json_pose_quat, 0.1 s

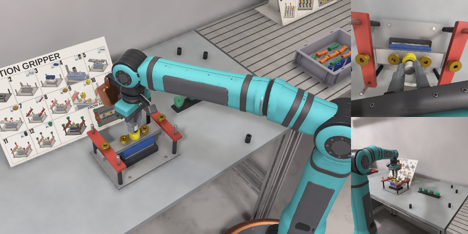R 543 265 136, 0 0 -100, -30 95 0, 21. Base. Camera -172 696 1031, 54 -45 -72, -60 -80 4
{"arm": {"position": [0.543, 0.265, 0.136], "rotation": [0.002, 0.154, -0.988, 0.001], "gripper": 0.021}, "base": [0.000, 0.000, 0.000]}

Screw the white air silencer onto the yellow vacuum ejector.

{"arm": {"rotation": [0.002, -0.141, -0.990, 0.000], "gripper": 0.013}}
